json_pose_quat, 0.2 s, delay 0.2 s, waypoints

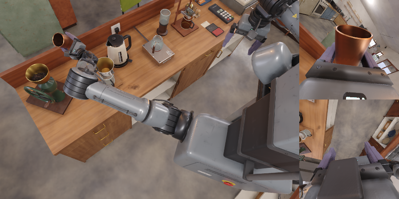R 384 77 681, 0 0 -100, 0 -100 0, 94. L 321 908 411, 37 93 -3, 72 -27 63, 74. Base. Camera -209 278 1206, 42 8 -90, 34 -94 8
{"right": {"position": [0.384, 0.077, 0.681], "rotation": [0.000, 1.000, 0.000, 0.000], "gripper": 0.094}, "left": {"position": [0.321, 0.908, 0.411], "rotation": [0.174, -0.422, -0.579, -0.676], "gripper": 0.074}, "base": [0.000, 0.000, 0.000]}

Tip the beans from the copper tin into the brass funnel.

{"right": {"position": [0.384, 0.077, 0.682]}, "left": {"position": [0.342, 0.874, 0.404], "rotation": [0.194, -0.460, -0.538, -0.679], "gripper": 0.068}, "base": [0.000, -0.001, 0.001]}
